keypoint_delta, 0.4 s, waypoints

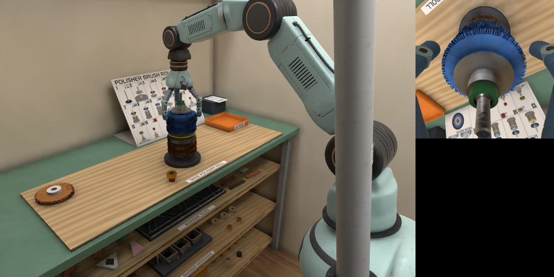R -96 335 1014, 0 100 0, -97 0 25, 118, tips 0 -67 147, 58 34 147, -58 33 147. Base. Camera 535, 0 40 92, 100 0 0

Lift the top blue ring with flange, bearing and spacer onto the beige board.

R501503500493500501507500498t500506500i496498500m505498500 B500500500
